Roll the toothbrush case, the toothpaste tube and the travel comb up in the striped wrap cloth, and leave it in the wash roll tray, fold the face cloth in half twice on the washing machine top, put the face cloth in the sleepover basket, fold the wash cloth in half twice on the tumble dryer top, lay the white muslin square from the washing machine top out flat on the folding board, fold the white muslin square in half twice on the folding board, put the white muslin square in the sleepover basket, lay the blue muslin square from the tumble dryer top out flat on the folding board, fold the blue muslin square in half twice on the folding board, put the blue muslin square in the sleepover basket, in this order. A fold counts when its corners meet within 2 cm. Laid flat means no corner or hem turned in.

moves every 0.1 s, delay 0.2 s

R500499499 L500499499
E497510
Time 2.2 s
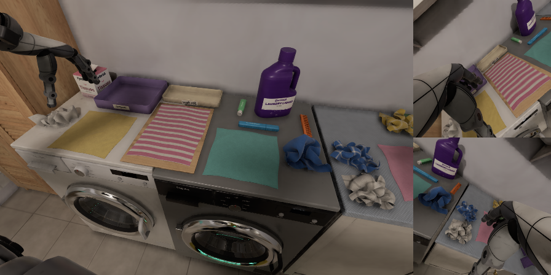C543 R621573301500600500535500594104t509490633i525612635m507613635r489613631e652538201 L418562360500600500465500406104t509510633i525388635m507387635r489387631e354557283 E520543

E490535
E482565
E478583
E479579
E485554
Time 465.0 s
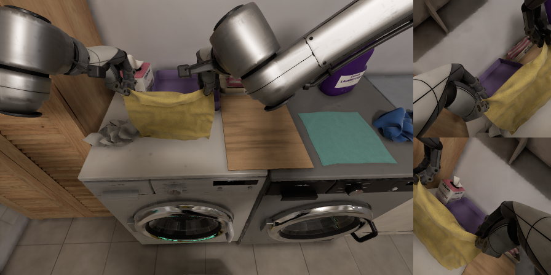C549 R500574355496598519476480595000t518547632i525561635m506559634r489556632e589491312 L449575356505598519475519405000t518454632i524438634m506439634r488441631e366503280 E500549

Rt501514494 Lt500488495
Rt501514494 Lt500488495
Rt501514494 Lt500488495
Rt501514494 Lt500488495
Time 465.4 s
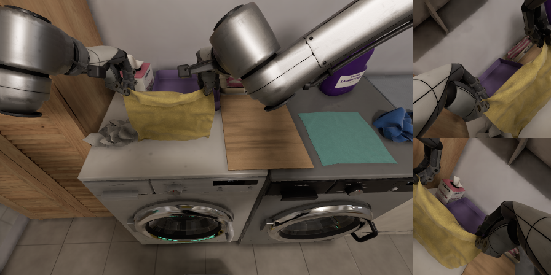C549 R500574355496598519476480595000t518547632i525561635m506559634r489556632e589491312 L449575356505598519475519405000t518454632i524438634m506439634r488441631e366503280 E500549

Rt501514494 Lt500488495
Rt501514494 Lt500488495
Rt501514494 Lt500488495
Rt501514494 Lt500488495
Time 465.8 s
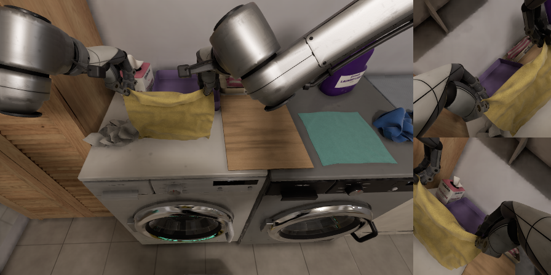C549 R500574355496598519476480595000t518547632i525561635m506559634r489556632e589491312 L449575356505598519475519405000t518454632i524438634m506439634r488441631e366503280 E500549

Rt501514494 Lt500488495
Rt501514494 Lt500488495
Rt501514494 Lt500488495
Rt501514494 Lt500488495
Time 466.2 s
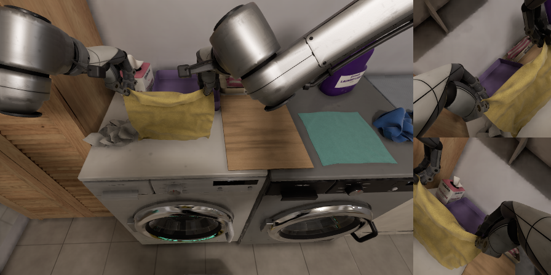C549 R500574355496598519476480595000t518547632i525561635m506559634r489556632e589491312 L449575356505598519475519405000t518454632i524438634m506439634r488441631e366503280 E500549

R502503499t501514494 L501502498t500488495
R503511498498500500500t501514494 L502511498498500501500t500488495
R503518500496500499500t501514494 L503518500496500501500t500488495
R502519505496500499500t501514494 L502518505496500501500t500488495
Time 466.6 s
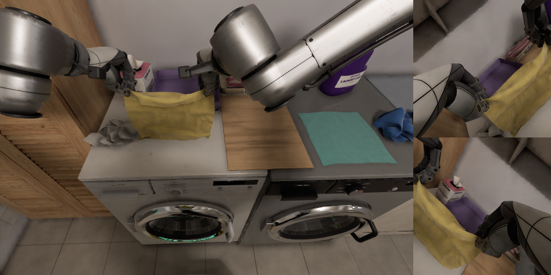C549 R500576355496598519476481595000t518547632i525561635m506559634r489556632e589491312 L449576355505598518475519405000t518454632i524438634m506439634r488441631e366503280 E500549

R502518509497500499500t501514494 L501516510497500501500t500488495
R501516511497500499500t501514494e496510508 L501515513497500501500t500488495e510501516
R501515513497500500500t501514494e495509508 L502515513t500488495e511501517
R501514515498500500500t501514494 L502514514498500500500t500488495e510503517
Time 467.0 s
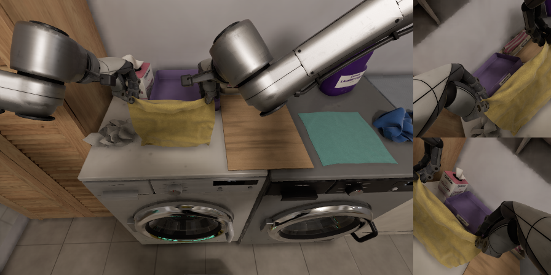C549 R501584358498599513476487596000t518547632i525561635m506559634r489556632e588496315 L449584358503599513475513404000t518454632i524438634m506439634r488441631e368505285 E500549

R501515515498500500500t501514494 L501515514498500501500t500488495
R501515515498500500500t501514494 L501514515498500501500t500488495
R501513516498500500500t501514494 L501513516498500501500t500488495
R502513516t501514494 L502513516498500500500t500488495
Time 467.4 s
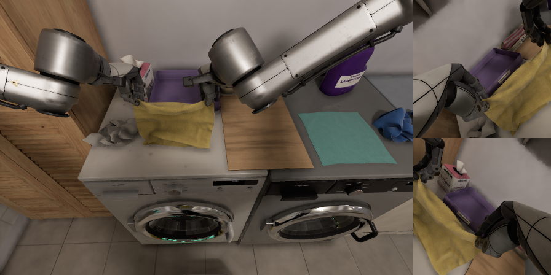C549 R501591364498600509476491597000t518547632i525561635m506559634r489556632e586500318 L449591365502600509475509404000t518454632i524438634m506439634r488441631e372506292 E500549

R501513515499500500500t501514494 L501514515t500488495
R501514515498500499500t501514494 L501514515499500500500t500488495
R501511513t501514494 L500511514499500501500t500488495
Rt501514494e496504503 Lt500488495
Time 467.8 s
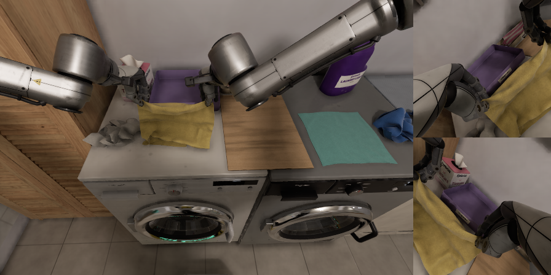C549 R501597371499600506476494597000t518547632i525561635m506559634r489556632e585505321 L450597372502600506475506403000t518454632i524438634m506439634r488441631e375509297 E500549

R501501500t501514494 L501500501t500488495
Rt501514494 Lt500488495
R501499498t501514494 Lt500488495
Rt501514494 Lt500488495
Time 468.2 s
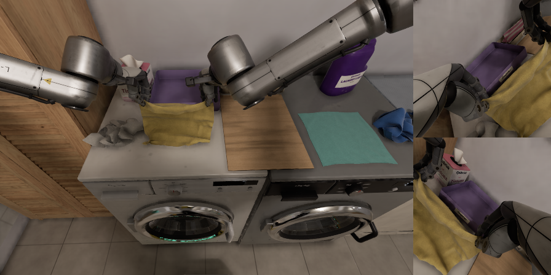C549 R501599374500600505476495597000t518547632i525561635m506559634r489556632e583507322 L450600374501600505475505403000t518454632i524438634m506439634r488441631e377510300 E500549

Rt501514494 Lt500488495
Rt501514494 Lt500488495
Rt501514494 Lt500488495
Rt501514494 Lt500488495
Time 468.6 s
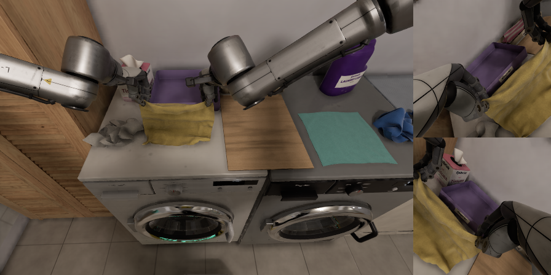C549 R501599374499600506476495597000t518547632i525561635m506559634r489556632e583507322 L450600375501600505475505403000t518454632i524438634m506439634r488441631e377510300 E500549

Rt501514494 Lt500488495
Rt501514494 Lt500488495
Rt501514494 Lt500488495
Rt501514494 Lt500488495
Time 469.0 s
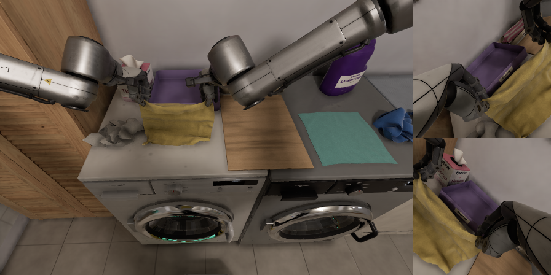C549 R501599374499600506476494597000t518547632i525561635m506559634r489556632e583507323 L450600375501600505475505403000t518454632i524438634m506439634r488441631e377510300 E500549

Rt501514494 Lt500488495
Rt501514494 Lt500488495
Rt501514494 Lt500488495
Rt501514494 Lt500488495
Rt501514494 Lt500488495
Rt501514494 Lt500488495
Rt501514494 Lt500488495
Rt501514494 Lt500488495
Rt501514494 Lt500488495
Rt501514494 Lt500488495
Rt501514494 Lt500488495
Rt501514494 Lt500488495
Rt501514494 Lt500488495
Rt501514494 Lt500488495
Rt501514494 Lt500488495
Rt501514494 Lt500488495
R500502503499501500500t501514494 L501502502498499500500t500488495
R499508509496502500500t501514494 L500508509496497501500t500488495
R499513514495503500500t501514494 L499513514495496501500t500488495
R499514516494504499500t501514494 L499514516494495502500t500488495e521498518
R499513516494504499500t501514494 L499514516494495502500t500488495e523499519
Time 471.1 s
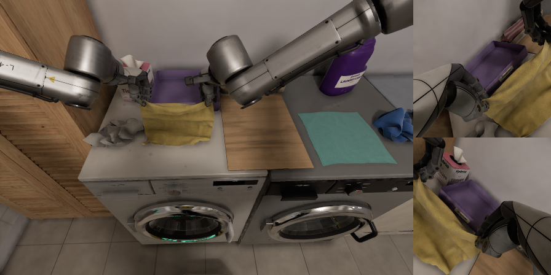C549 R501601376500600503477497597000t518547632i525561635m506559634r489556632e582508324 L449601376501600502476502403000t518454632i524438634m506439634r488441631e379510303 E500549

R499512515494504499500t501514494 L500513516493496502500t500488495e520505519
R500513515493504499500t501514494 L499514515492496502500t500488495e520508519
R499514516491504498500t501514494 L499514515491496502500t500488495m500503499
R499514512491504498500t501514494 L501513511491496502500t500488495
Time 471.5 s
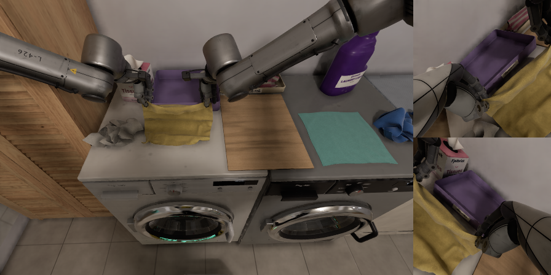C549 R500607382501600493483507598000t518547633i525561635m506559634r489556632e575510326 L449608383499600492483492402000t518454632i524439634m506439634r488441631e387510309 E500549

R499513505491503499500t501514494 L502511501491497502500t500488495
R499512496490502499500t501514494e484510505 L503511491491498502500t500488495
R499511488490502499500t501514494 L503510485490498501500t500488495
R498511484490501498500t501514494 L502511483490498501500t500488495
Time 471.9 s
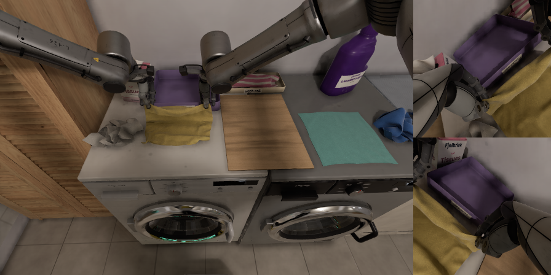C549 R500614387502598479488521597000t518547633i525561635m506559634r489556632e568514328 L448614387498597478488478403000t518454632i524439634m506440634r488441631e396511315 E500549

R498513484491501498500t501514494 L502512483491499502500t500488495
R499515485492501499500t501514494 L502514484492500502500t500488495
R500516485493500500500t501514494 L502515485493500501500t500488495
R501517486495500500500t501514494 L501516487495500501500t500488495
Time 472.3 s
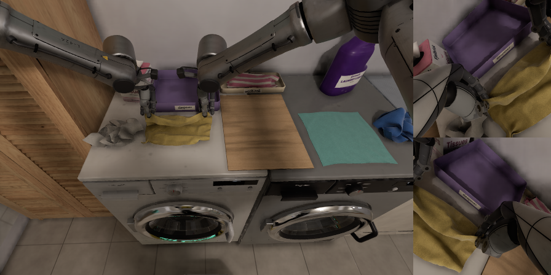C549 R499619381504594465491535593000t518547632i525561635m506559634r489556632e564517330 L449619380497593464491464407000t518454632i524439634m506440634r488441631e399512318 E500549

R501517489497500499500t501514494 L500517488497500500500t500488495e505510506
R501514492t501514494 L500514491498500500500t500488495
R501506495t501514494 Lt500488495
R501501498t501514494 Lt500488495
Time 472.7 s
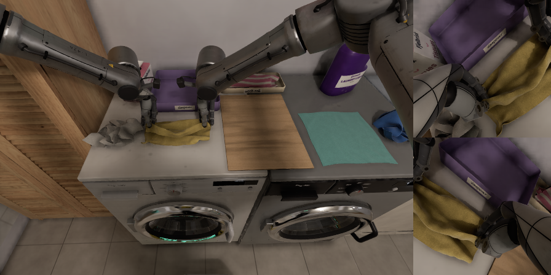C549 R498627376504590457491543590000t518547632i525561635m506559634r489556632e563522331 L449626374496590457491457410000t518454632i524439634m506440634r488441631e400515319 E500549

Rt501514494 Lt500488495
Rt501514494 L501499499t500488495
Rt501514494 Lt500488495
Rt501514494 Lt500488495
Rt501514494 L501500500t500488495
R501499500t501514494 Lt500488495
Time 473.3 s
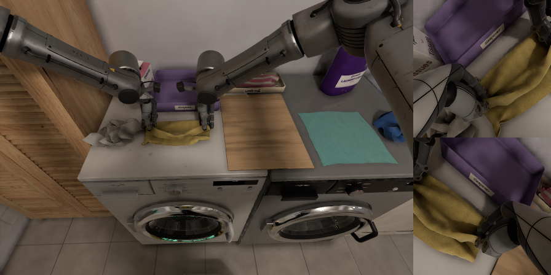C549 R498628375504590457491543590000t518547632i525561635m506559634r489556632e563523331 L449628374496590456491456411000t518454632i524439634m506440634r488441631e401516320 E500549

Rt501514494e496502501 Lt500488495
Rt501514494 Lt500488495
Rt501514494 Lt500488495
Rt501514494 Lt500488495
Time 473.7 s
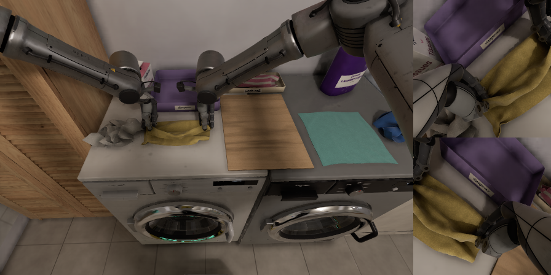C549 R498629375504590457491543590000t518547632i525561635m506559634r489556632e562523331 L449629374496590456491456411000t518454632i524439634m506440634r488441631e401516320 E500549

Rt501514494 Lt500488495
Rt501514494 Lt500488495
Rt501514494 Lt500488495
Rt501514494 Lt500488495
Rt501514494 Lt500488495
Rt501514494 Lt500488495
Rt501514494 Lt500488495
Rt501514494 Lt500488495
Rt501514494 Lt500488495
Rt501514494 Lt500488495
Rt501514494 Lt500488495
Rt501514494 Lt500488495
Rt501514494 Lt500488495
Rt501514494 Lt500488495
Rt501514494 Lt500488495
Rt501514494 Lt500488495
R501500499502500501500t501514494 L500500498502500500500t500488495
R501502499506500501500t501514494 L500503495507500500500t500488495e486510496
R501503498510501501500t501514494 L500504493511500499500t500488495e477517493
R500501496512501501500t501514494 L499503493512499498500t500488495
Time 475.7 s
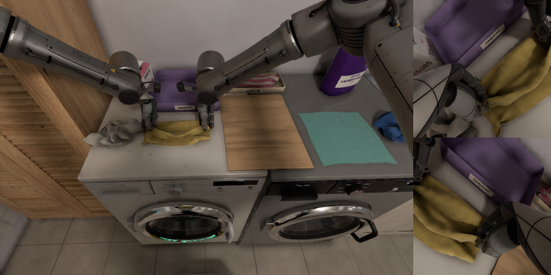C549 R498629375504591458491542590000t518547632i525561635m506559634r489556632e562523331 L449629374496590457491457410000t518454632i524439634m506440634r488441631e401516320 E500549

R500501495513500502500t501514494 L499501494512499498500t500488495
R501502496513500502500t501514494 L501501495513500498500t500488495
R502502496512500502500t501514494 L502501496513500499500t500488495
R502501496512500501500t501514494 L500501496513500499500t500488495
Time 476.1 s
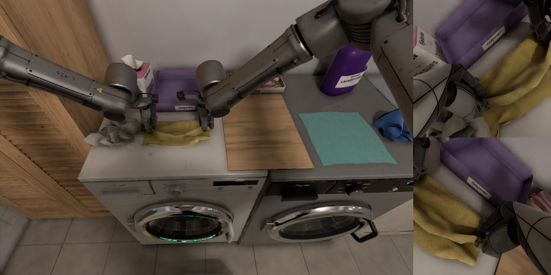C549 R498630375503596474491526596000t518547632i525561635m506559634r489556632e565521331 L449630373497596472491472404000t518454632i524439634m506440634r488441631e391521316 E500549

R501501496512500501500t501514494e507512502 L500501496513500498500t500488495
R501501496512500502500t501514494e507513502 L500501496513500498500t500488495
R501500496510500502500t501514494 L500500497511500498500t500488495
R501500498506500501500t501514494 L501500498506500499500t500488495
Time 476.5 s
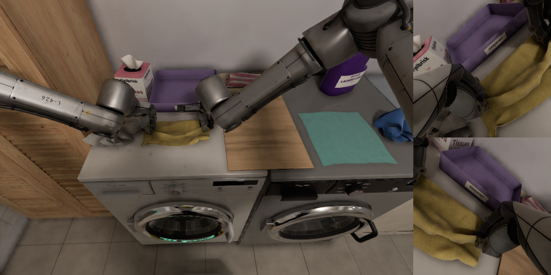C549 R498631375501600492491509599000t518547632i525561635m506559634r489556632e569524331 L449631372499600491491491401000t518454632i524439634m506440634r488441631e382529312 E500549

Rt501514494 Lt500488495
Rt501514494 L501500499t500488495
R501499499t501514494 Lt500488495
Rt501514494 Lt500488495
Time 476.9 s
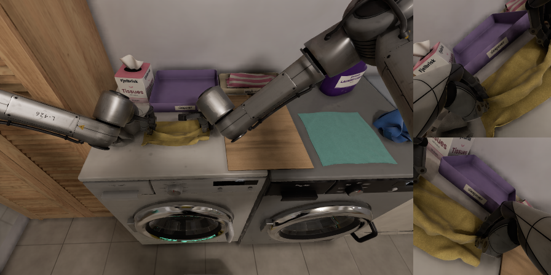C549 R498631375500600501491499600000t518547632i525561635m506559634r489556632e571527331 L449631372501600501491501400000t518454632i524438634m506440634r488441631e379534310 E500549

Rt501514494 Lt500488495
R501500499t501514494 L501500499t500488495
Rt501514494 L501501499t500488495
R501501499t501514494 L501501499t500488495
R501501499t501514494 L500500499t500488495
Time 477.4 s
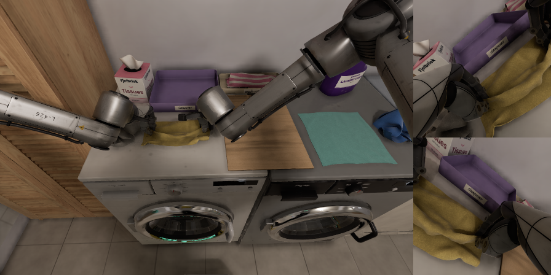C549 R498631375500600501491499600000t518547632i525561635m506559634r489556632e571527331 L449632372501600501491501400000t518454632i524438634m506440634r488441631e379535310 E500549

R501501499t501514494 L500500499t500488495
R501501499t501514494 L501501499t500488495
Rt501514494 Lt500488495
Rt501514494 Lt500488495
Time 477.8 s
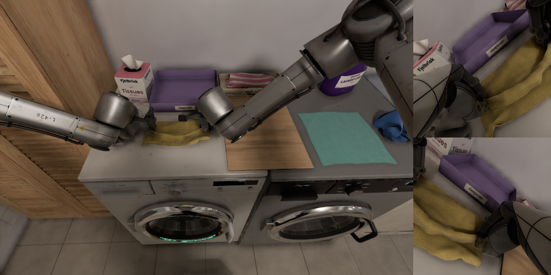C549 R498632375500600501491499600000t518547632i525561635m506559634r489556632e571528332 L449632372501600501491501400000t518454632i524438634m506440634r488441631e379535310 E500549

Rt501514494 Lt500488495
Rt501514494 Lt500488495
Rt501514494 Lt500488495
R501501499t501514494 L501500499t500488495
Rt501513495m500497499 L501501499t500489496i499508498
R501501498t500507498i499494498m500499500r500502500 L501501498t500489496m500502499
R502501497t499496501i499500500m500503501r500506500 L500501497t500490497i499507498
R502501496t498491502i500502501m500504501r500507500 L500501496t500496499i500504499m500500501r500499500
R501501496t498490502i500503501m500504501 L500501496t499506501i500498500m500496501r500495500
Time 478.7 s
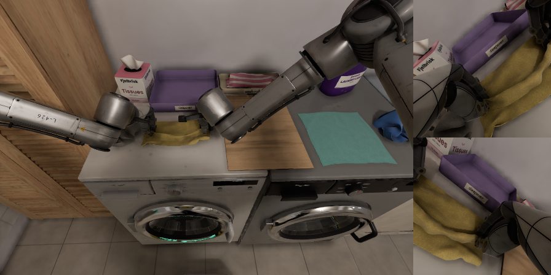C549 R498632375499600501491499600000t518547633i525561635m506559634r489557632e571528332 L449633372501600501491501400000t518454632i524439635m506440634r488441631e379536310 E500549

R501501495t498491501i500505500m501506501r500505500 L501501496t498510502i500496501m500495501r500493500
Rt499497500i500503500r500502500 L501501496t498510502r500495500
R502501496t499495500i500506500m501508501r500504500 L500501496t498513502i501494501m500494501r500495500
R502501496t499496500i500504500m500505501r500502500 L500502496m500495501r500498500
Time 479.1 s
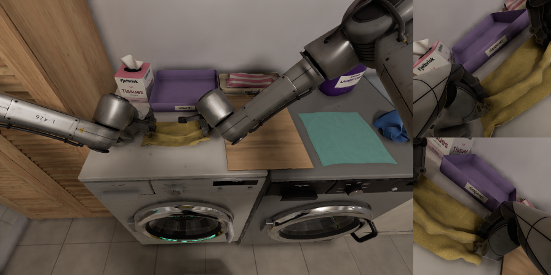C549 R498632373499600502491498600010t516537634i525564635m507563635r489565632e571528332 L449632371501600501491502400005t517458633i524437635m506437634r488435631e378536310 E500549

R501501496t499492500i500507500m500508501r500505500 L500502495t498514501i501492500m500493501r500496500
R501501496r500502500 L500501495i500495500r500498500
R501501496t498489501i500507500m500509501r500505500 L500501496t498514501i500492500m500492501r500495500
R501501496t498490501i500506500 L500501496t498512501i500497500
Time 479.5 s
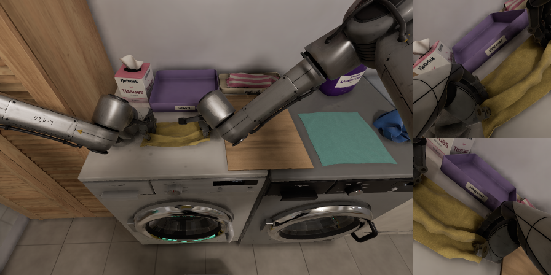C549 R498632372499600501491499600019t516535633i525570635m507569635r489569632e571528332 L449632370501600501491501400020t516467634i525430635m506431635r488431631e378536309 E500549

Rt498491501i500503500m499506501 Li500500501
Rt499494500i500502500m499505500 Lt500499500i500501500m501500500r500501500
Rt500504500i500498500m500499500r500497500 Lt501490499i499504499m500504499r500505500
Rt501512498i500494499m500496499 Lt502483497i499506498m500506499
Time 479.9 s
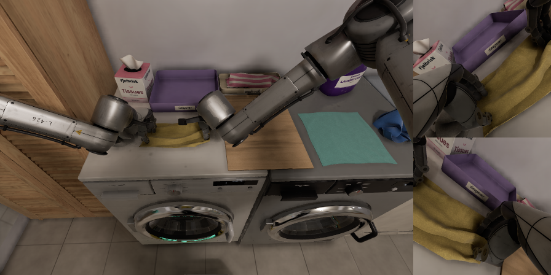C549 R498632372499600501491499600031t515528634i525576635m506575635r489573632e572528332 L449632369501600501491501400034t514476634i525426636m506425636r488427631e377536309 E500549

Rt502519496i499490498m500493499 Lt502482496i499507498
Rt501517495i499491498 L501501500t500489497m500503499
Rt500508498i500496499r500499500 Lt499499500i500501500r500502500
Rt499500500i500499500m500498500r500498500 Lt498503502
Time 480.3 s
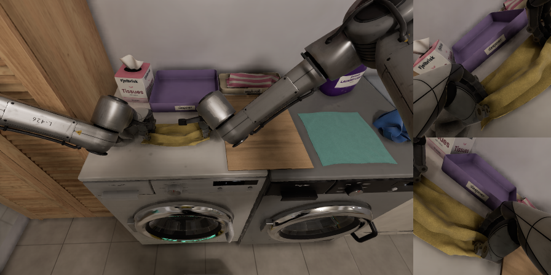C549 R499632372500600501491499600011t517542631i524568634m506570634r489570632e572528332 L449633369501600501491501400010t517458631i524433634m506431634r488432631e377536309 E500549

Rt498495502i500502501m500500501r500497500 Lt498505502i500498501m500500501
Rt498493502i500503501 Lt499505501r500502500
R501500499t498494502 Lt499505501
Rt499495502i501503501 Lt499504501i501499501
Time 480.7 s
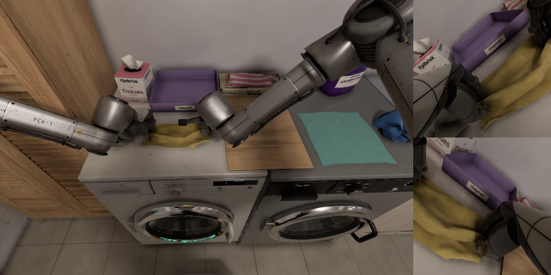C549 R499633371500600501491499600008t518544631i524567634m506568634r489567632e572528332 L449633369501600501491501400011t517460632i524433634m506432634r488434631e377536309 E500549

Rt499496502m500501501 Lt499504501i501498501m500500501
Rt499497501
Rr500499500 Lt499503501
hold
Rt500498501
R501501498t499497501i500502501m500502501r500501500 L500501498t499504501i500498500m500498500r500498500
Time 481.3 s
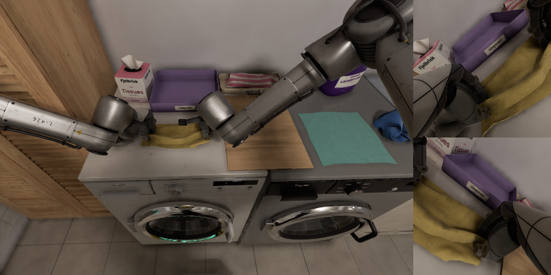C549 R499632372500600501491499600016t516537633i525569635m506568634r489566632e572528332 L449632369501600501491501400016t516465633i525431635m506432635r488435631e377536309 E500549

R501501497t499496501r500503500 L500501497r500496500
R502501496t498491501i500505501m500505501r500509500 L500501496t499508501i500495501m500494501r500491500
R502501496t499495500i500501500m500501500r500504500 L500501496t499505501i500499501m500498501r500495500
R501501496501500500500t499492500i500504500m501504501r500505500 L501501496t499509501i500496500m500495500r500494500
R501501496t498488500i500507500m501508501r500506500 L501502496t498512501i500493500m500492500r500493500
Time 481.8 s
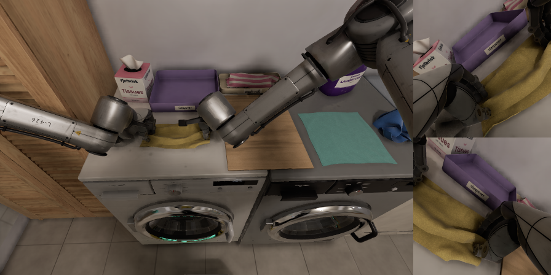C549 R499632371499600501491499600021t516534634i525571635m506571635r489572632e572528332 L448632368501600501491501400023t516467634i525428636m506429635r488429631e377536309 E500549

Rt498485500i500510500m501511501r500507500 Lt498513500i500491499m500490500r500493500
Rt498485500i500509500m500511500 Lt498513500i500495500m500491500
Rt498488500i500503500m500508500 Lt498511500
Ri500499500 Lt498509500i500501500
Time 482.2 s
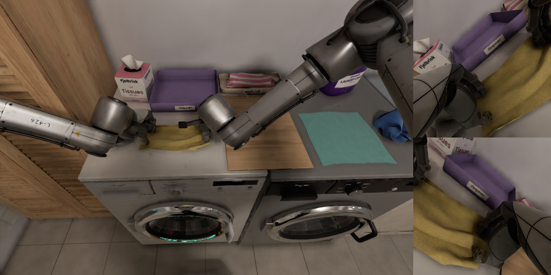C549 R499632370500600502491497600038t514524633i525579635m507578635r489578632e572529332 L449632368501600501491501400038t514475634i525421635m507421635r488421631e377536309 E500549

Rt500502500i500499500m500501500r500498500 Lt499504500i500499500m500497500r500501500
Rt501512499i500496499m499496500r500497500 L500501498t500494500i500502500m500501500r500503500
Rt502520498i500492499m499493500 Lt501487499i500505499m500503500
Rt501520496i499491498m500493499 L500501499t501481496i499510498m500506499
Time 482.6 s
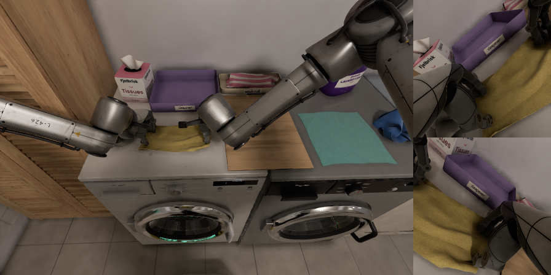C549 R499632370500600502491498600045t514520633i525580635m507583635r489578632e572529332 L449632367501600501491501400044t514479633i525421635m507417635r488421631e377536309 E500549

Rt500513497i499494499m500495499r500498500 Lt501484496r500502500
Rt499503500i500497500m500496500r500496500 Lt500494499i500504500m500504500r500503500
Rt498496502i501501501m500498501r500496500 Lt498503502i500500501m500501501r500503500
Rt498494502r500496500 Lt498506503i500498501r500503500
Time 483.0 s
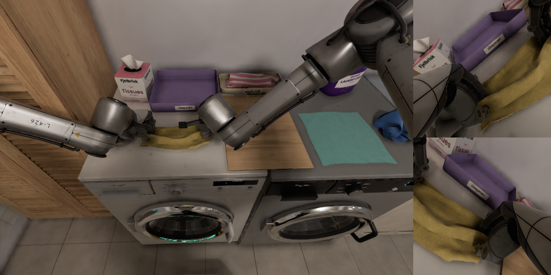C549 R499633370500600502491498600016t517541630i524571633m506575634r489575632e572529332 L448633367501600501491501400018t517461630i524430633m507423633r488424631e377536308 E500549

Rt498495502m500499501r500497500 Li500499501m500501501r500503500
Ri500501501r500497500 Lt499503501r500503500
Rt499497501 Lt499503501r500503500
Lt499503501m500501500
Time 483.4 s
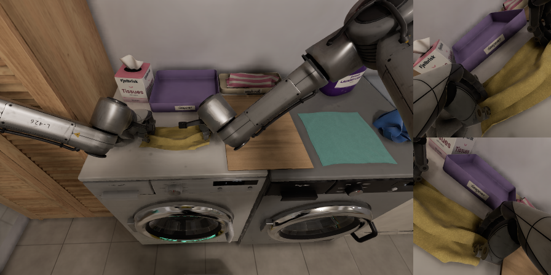C549 R499632370500600502491498600022t516534633i525572634m506573635r489570632e572529332 L448632367501600501491501400022t516465633i524429635m506424635r488429631e377536308 E500549

R501500501494500499500t499496500i500502500m500501500r500501500 L501500500495500501500t499504501i501498500m500500501r500499500
R501499503488500498500t499496501i500501501r500503500 L501499502488500502500t499505501m500501500r500497500
R501498505484500498500t499493501i500505501m500504501r500508500 L501498504485500502500t498509501i500494501m500497501r500492500
R501498506484500499500t499496501i500502501m500502501r500505500 L501498506484500502500t499504501i500497501m500500501r500496500
R501498507484500499500i501503500r500502500 L501498507484500502500t500502500m500500501
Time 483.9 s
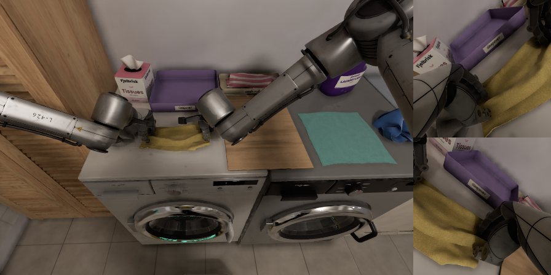C549 R499632370501600494491506599025t515531633i525572635m506572634r489570632e571526332 L448632368499600494491494401026t515469634i525429635m506425635r488429631e379533310 E500549

R500499507485500498500t500502500i501501501r500498500 L502499507484500502500t500498500
R500499506489500498500t501504500i500499501m500498501r500496500 L502500506488500501500t501496500i500501501m500502501r500504500
R500500505494500499500t501506499i500500501m500500501r500494500 L501500505494500501500t500495499i500499500m500499500r500507500
R500501503t500501500r500499500 L501501503498500501500t500499500i501498501m500499501r500501500
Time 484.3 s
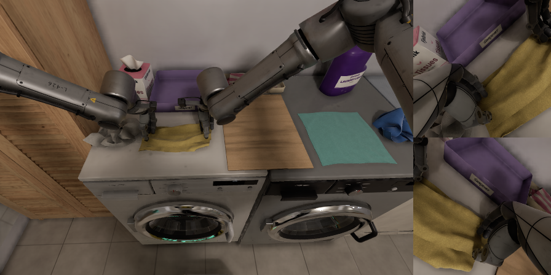C549 R499631372503596471491529595029t515527634i525571635m506573635r489575632e565521331 L448631370497596471491471405028t515473634i524429635m506428634r488425631e389523316 E500549

R500501502t500503500i500499500m500499500r500497500 L501501502t500497500i501501501m500501501r500501500
R501502500506500500500t500502500m501500500r500496500 L501501500506500500500t500497499i500500501m500499501r500503500
R502502497513500501500t500501500i500502501m500500501r500500499 L500502497513500499500t500500501i500498500r500500501
R502502494516500502500t500499500i501505501r500502500 L500502494516500499500t500501500m500498501r500500501
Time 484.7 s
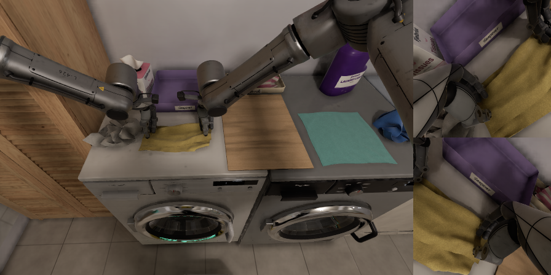C549 R498631374503594466491534594022t515531634i524568635m506570635r489571632e562521331 L449631371497594466491466406022t515469634i525432635m506431634r488428631e392521317 E500549

R501502492516500502500t500498500i501506501m500502501r500503500 L500502492516500498500t500503501i501494501m500497502r500498500
R501502493513500502500t499497500i501508501m500504501r500503500 L500502493513500498500t500502500i501493501m500496501r500498499
R501502494509500501500t500499500i500506501m500503501r500501500 L500502494509500499500t500501500i500495501r500499499
R501502495505500501500t499496500i500508500m500506500r500504500 L501502496505500499500t499504500i500493501m501494501r500496500
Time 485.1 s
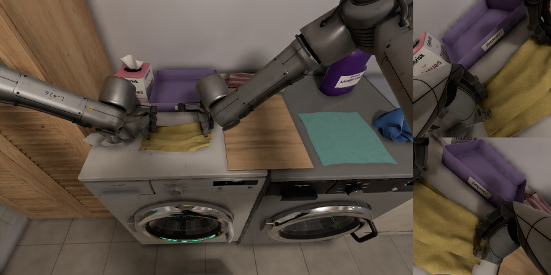C549 R499632373502599486491514599021t515532634i525568635m506569635r489570631e567523331 L449632371498599485491485402022t515469634i525431635m506430635r488429632e384528313 E500549

R501502496t500499500i500505500m500503500r500501500 L501502497503500499500t500501500i500496501m501497501r500499500
R501502497501500501500t499496500i500507500m500506500r500504500 L500502496t499504500i500492501m500494501r500496500
R501502497t499496500i500508501m500507501r500504500 L500502496i500492501m500493501r500496500
Rr500503500 L501502497i500492500m500493500
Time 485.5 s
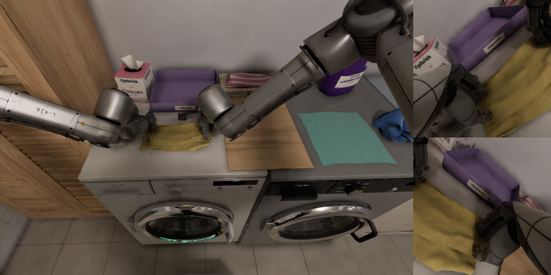C549 R499632372501600495491505599029t515529634i525574635m506574635r489574631e570526332 L449632370500600495491495401029t515472634i525427635m507427635r488426631e379533311 E500549

Ri501506501 Lt500502500
R501502499500500500500
Ri501503501 Lm500498501
Lt500498500i501496501m500497501r500501500
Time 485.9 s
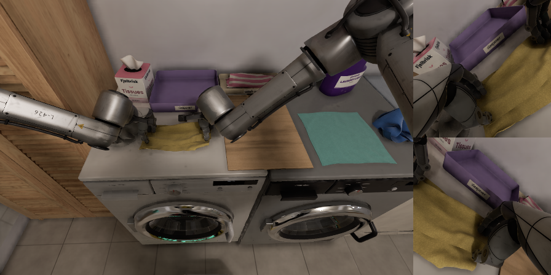C548 R499632372501600496491504599037t514525634i524579635m506578635r489577631e570526332 L448632369500600495491495401038t514475634i524421635m507421635r488423631e379534311 E500549

R501501500m501501501 L500501499t501493499i500501500m500500501r500503500
R502493500500498500500i501502500 L499492500500502500500t501489498i500504500m500502500
R504482501500496500500t500499500r500501500 L498481501501504500500t501490498i500505500
R509477503501492501500i500499500m500499500 L495476504501509500500t500496499r500499500
